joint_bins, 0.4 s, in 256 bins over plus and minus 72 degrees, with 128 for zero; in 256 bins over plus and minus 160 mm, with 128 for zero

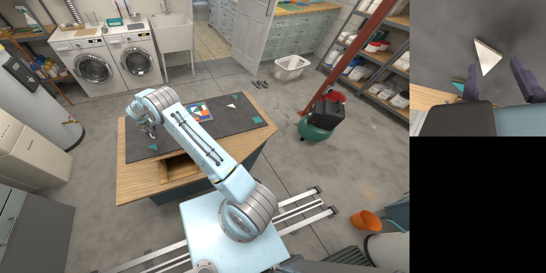R joints -27 63 2 69 -18 56 -26, 631 300 44, 0 0 -100, 65 -76 0, 46. Torso joints 595. Base. Camera 10 160 744, 57 -19 -80, -32 -95 0

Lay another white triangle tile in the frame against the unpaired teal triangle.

128 130 128 127 128 126 129 161 128 128 128 128
